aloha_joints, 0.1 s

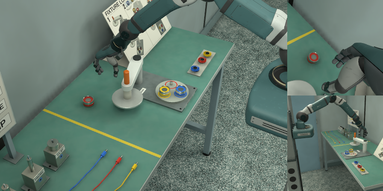R joints -7 56 80 12 0, 727 99 1004, -7 -1 -100, 99 13 -8, 54, tips 15 12 125, 21 82 126, 4 81 126. Torso joints 803. Base. Camera -50 1098 1989, 39 -64 -66, -86 -52 -1
[-0.125, 0.971, 1.394, 0.207, -0.004, 0.56, 0.015, 0.012, 0.125, 0.021, 0.082, 0.126, 0.004, 0.081, 0.126, 0.803, 0.000, 0.000, 0.000]

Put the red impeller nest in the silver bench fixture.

[-0.161, 1.131, 1.173, 0.266, -0.002, 0.56, 0.015, 0.012, 0.125, 0.021, 0.082, 0.126, 0.004, 0.082, 0.126, 0.803, 0.000, 0.000, 0.000]
